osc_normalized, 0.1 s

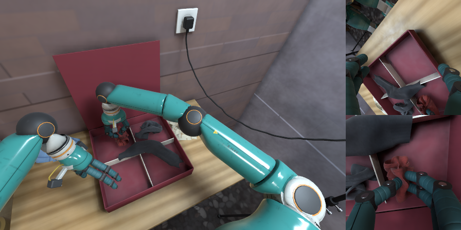R 667 4 820, 0 0 -100, 32 95 0, 2, tips 0 -9 145, 12 10 145, -12 11 146. L 486 144 906, -31 -22 -93, 76 54 -38, 120, tips 0 70 145, 12 -68 146, -12 -68 146. Base. Camera 218 114 1447, 48 -45 -75, -61 -79 8

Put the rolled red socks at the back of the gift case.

[0.002, 0.015, -0.021, 0.004, -0.007, 0.014, 1.00, 0.000, 0.000, 0.000, 0.000, 0.000, 0.000, 0.000, 0.000, 0.000, 0.000, 0.000, 0.000, 0.000, 0.000, 0.000, -0.90, 0.000, 0.000, 0.000, 0.000, 0.000, 0.000, 0.000, 0.000, 0.000, 0.000, 0.000, 0.000]
